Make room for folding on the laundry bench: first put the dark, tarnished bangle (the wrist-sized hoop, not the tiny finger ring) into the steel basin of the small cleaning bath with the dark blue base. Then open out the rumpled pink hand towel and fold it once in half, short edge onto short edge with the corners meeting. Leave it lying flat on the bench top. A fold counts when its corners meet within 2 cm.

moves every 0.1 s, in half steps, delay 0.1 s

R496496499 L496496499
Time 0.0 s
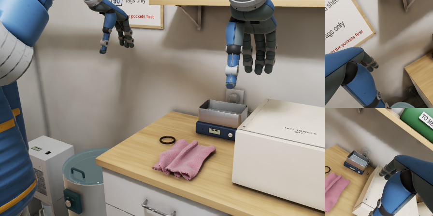C521 R557554462500600500554500584154t526483696i537667699m507668700r478668694e456447473 L449556599500600500446500416154t526517696i537333698m507332700r478331694e323454565

Ri499500500m500497500 L496496499
Ri496500500m500469498r500484502
Ri493500499m501431477r500434490
Ri492500499m503416440r502407454
Ri494501499m503442434r504425417
Rm502477456r503468429
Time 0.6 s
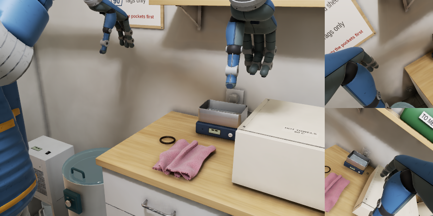C521 R557554462500600500554500584116t526483696i529667698m509581655r479580662e456447473 L449556599500600500446500416154t526517696i537333698m507332700r478331694e324454564

Ri499500500m501495483
Rm501498490
Rt500501500i500499500m500500493r500500498
R491502508500502500500t500509502i500491503 L491496501
R485514520500504500500t500515502i500486502 L482496504
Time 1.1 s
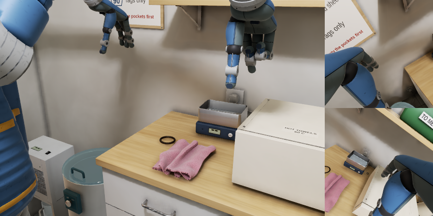C521 R557554462500600500554500584110t527483696i527666698m510570620r481565607e456447473 L449556599500600500446500416154t526517696i537333698m507332700r478331694e323454565

R473530544500508500500t500513501i500483501 L472496507
R462546563500510500500i499489499 L467498510
R451560583501514498500t500503500i499489500 L459498514
R443570595499516497500i500486500 L450498517
R440576602501516498500t500504498i500487500 L442498521
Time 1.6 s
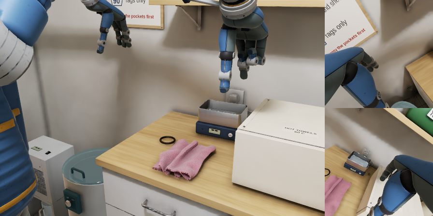C521 R552562472500600500559500581082t527499699i526643700m510570620r481565607e448451483 L444556600500600500446500416154t526517696i537333698m507332700r478331694e318453566

R437580605500516500500t500510500i500488500 L438498521
R437582605500516500500t500512500i500487497e437528550 L434498522
R437582605500518500500t500512500i501488493e446500518 L432496521
R439582606500518500500t500511500i503488484e459474490 L429496522
R437578605501518498500t500511500i504489483e474466478 L427496524
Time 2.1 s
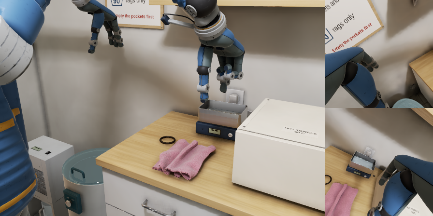C521 R541578492499600500568501574056t527513698i527620694m510570620r481565607e436454491 L433556605500600500446500416154t526517696i537333698m507332700r478331694e307452568

R436576607501518498500t500511500i503490488e487468475 L426498526
R436576609501518498500t501510495i502490495e499476477 L425498528
R435578611503516499500t502511489e509488486 L426498526
R435578611503516499500t502511484i500495500e513504500 L426498526
R436578609503516499500t501511483i500495500e509520518 L428498524
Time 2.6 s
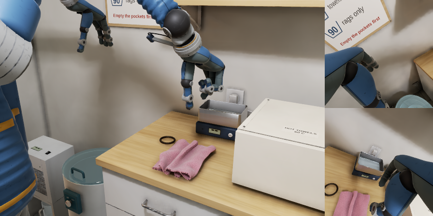C521 R530594513500600499576501565030t529532690i532604678m510570620r481565607e434450487 L419556610501600500446501416154t526517696i537333698m507332700r478331694e294453570

R436578609503518499500t500510489e498538537 L434496522
R438578608503518499500t500508495e487556552 L438496521
R438580608503518499500t500507499e471572566 L440496520
R440578604503516499500t500505500e459582573 L447498518
R444572597503514499500t501504499i500498499r500500499e452586573 L458498513
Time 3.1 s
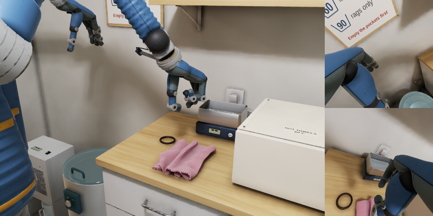C521 R519610533500600499584501555013t529546676i532600678m510570620r481565607e430458495 L407556615501600500446500416154t526517696i537333698m507332700r478331694e283454571

R453560583503512499500t501508497i501493497m501500496r500500496e454580562 L467496510
R464546564503510499500t500500499i500498499m501500500r501500500 L472496507
R475530542t501505498i501494498m500500497r500500498 L480496504
R487516521t499499502i499504502m500500502r500500502
hold
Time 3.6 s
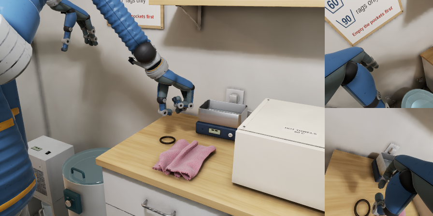C521 R511621547500600499588501548004t530553674i533595676m511570617r482565605e421468504 L401556617500600500446500416154t526517696i537333698m507332700r478331694e278455571

Rt499498502i499504502
Rt500499500
hold
L499498497
hold
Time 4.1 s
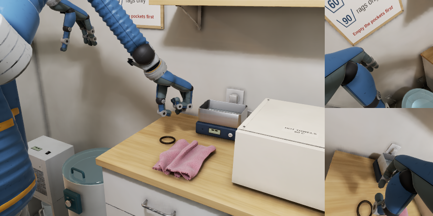C521 R511621548500600500588500548008t529551676i532599679m511570619r481565606e421469504 L401556617500600500446500416154t526517696i537333698m507332700r478331694e278455571

L499496496
R500496494 L500494494
R500494494
L500494494
hold
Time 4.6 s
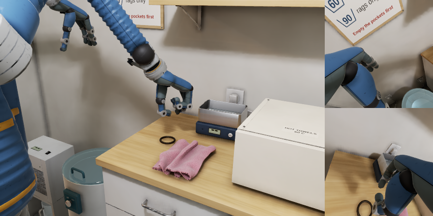C521 R511621548500600500588500548008t529551676i532599679m511570619r481565606e421469504 L401556617500600500446500416154t526517696i537333698m507332700r478331694e277454571

hold
R501498498
hold
R501502496
R502518494
R503540492e520540522
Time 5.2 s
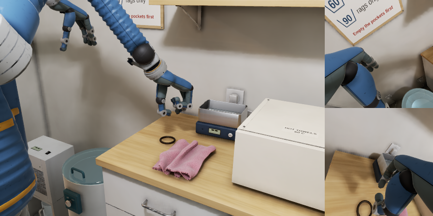C521 R511621548500600500588500548008t529551676i532599679m511570619r481565606e421469504 L401556617500600500446500416154t526517696i537333698m507332700r478331694e277454571

R503570491e527564532
R504596489e533584539
R504606489e533594541
R503604491e527596539
R503588492e523588533
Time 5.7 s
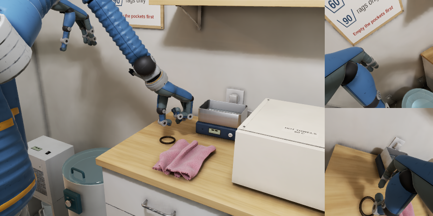C521 R511636547499600499588501548008t529551676i532599679m511570619r481565607e426481510 L401556617500600500446500416154t526517696i537333698m507332700r478331694e277454571

R500570494
R499552496
R499538497
hold
R501510498
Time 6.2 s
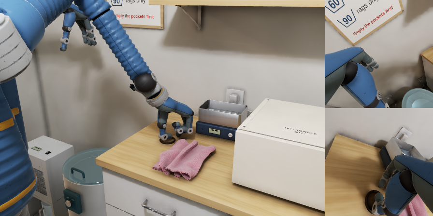C521 R512648546500600500588500548008t529551676i532599678m511570619r481565607e427491513 L401556617500600500446500416154t526517696i537333698m507332700r478331694e277454571

hold
hold
R499498497t500504500i500497501
R499494497t500505500i500496501e518498496
hold
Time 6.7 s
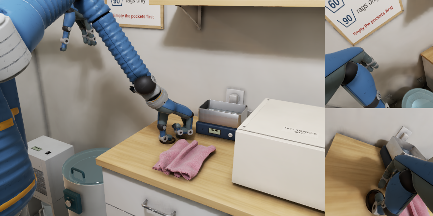C521 R512648547500600500588499548005t529553676i532597678m511570619r481565607e427491513 L401556617500600500446500416154t526517696i537333698m507332700r478331694e277454571

Rt500503500i500495500
Ri501495500
Rt500502500i501495500
R501496498t500503500i500495500
Rt500504500i500495500
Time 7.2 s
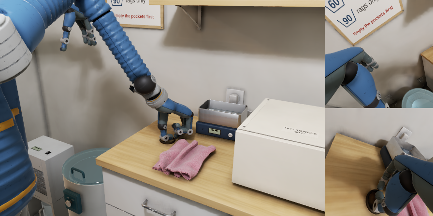C521 R512648546500600500588500548000t529557676i533590679m511570619r481565607e428490513 L401556617500600500446500416154t526517696i537333698m507332700r478331694e277454571

Rt500504500i500496500
R501494498t500499500i500499500
R499486497t500501499i500498499m500500498r500500498
R499476497t501502499i501497498m500499495r500500495
R499464496t501504499i501496498m500499495e520470486
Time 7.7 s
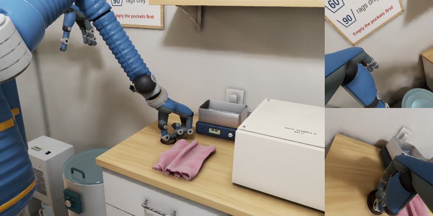C521 R512647547500600500588500548000t529559676i533586679m511570618r481565605e428489513 L401556617500600500446500416154t526517696i537333698m507332700r478331694e277454571

R499454496m500500495r500500495e526458479
R501438496m500500495r500500495
R501424496m500500495r500501495
R501424498m500500495r500501496
R501432498m500500495r500501496
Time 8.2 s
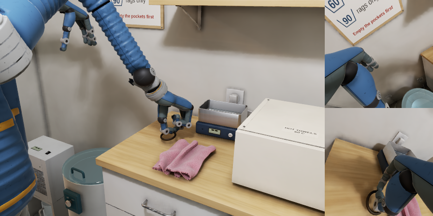C521 R512638546501600500588499548000t530559677i534586678m511569609r481565597e428478508 L401556617500600500446500416154t526517696i537333698m507332700r478331694e277454571

R499454497
Ri500497499m500502497r500502498
hold
hold
hold
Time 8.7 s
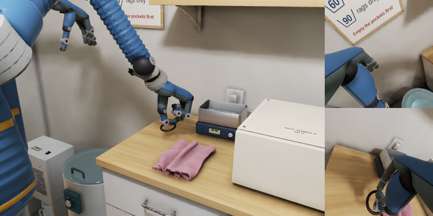C521 R511631547500600500588500548000t530560676i533586679m511571604r481568593e429473505 L401556617500600500446500416154t526517696i537333698m507332700r478331694e277455571

hold
R507488498504506499500
R513478498509512499500
R523460501514520496500
R529448501521528494500
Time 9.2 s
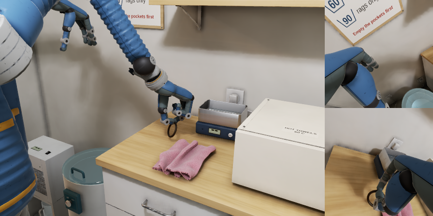C521 R513629547501600502589498545000t530560676i533585679m511571604r481568593e428472505 L401556617500600500446500416154t526517696i537333698m507332700r478331694e277454571

R535436503523534493500
R539430505526538492500e470496502
R542428506528540493500e480490497
R544428506528540493500e489488494
R546432507528542493500e493492496
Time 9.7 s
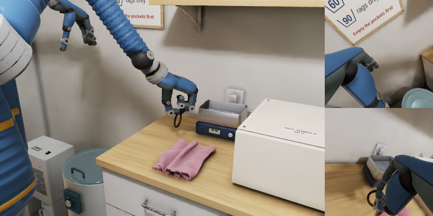C521 R520617549507598517597489523000t530560676i533585679m511571604r481568593e422469504 L400556617500600500446500416154t526517696i537333698m507332700r478331694e277454571

R548438508528542493500e496498501
R550444508528542493500e499506504
R558450511528540493500e506514508
R576454517522530492500e537514504
R599458525t500504498e571514496
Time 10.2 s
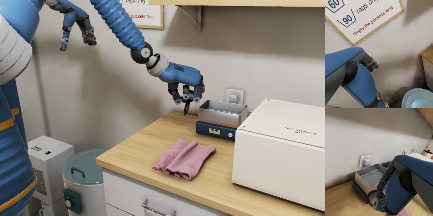C521 R530606552519593532598483493000t530560676i533585679m511571604r481568593e423466502 L401556617500600500446500416154t526517696i537333698m507332700r478331694e277454571

R621470530e604518491
R632480534e625526485
R636492535e637534481
R630500533e630546483
R605510527497500501500e609552490
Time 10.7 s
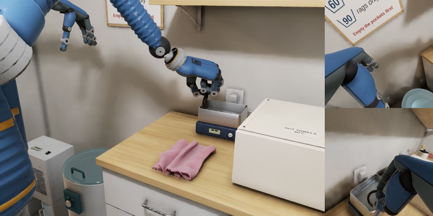C521 R553602559521592533598482487000t529561676i533585679m511571604r481568593e444469499 L401556617500600500446500416154t526517696i537333698m507332700r478331694e277454571

R574522519492500504500e594550490
R547530516487500506500e601544477
R530542512482500509500e618544462
R518558508477500513500e637556449
R511568506473500516500
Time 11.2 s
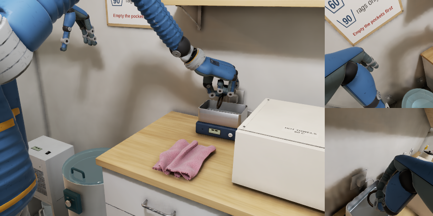C521 R566608563517595526598485488000t529561676i533585679m511571604r481568593e463475493 L401556617500600500446500416154t526517696i537333698m507332700r478331694e277454571

R507568504473500518500
R504564501475498519500
R502558501480498516500
R501554498485498512500
R498550499490498509500
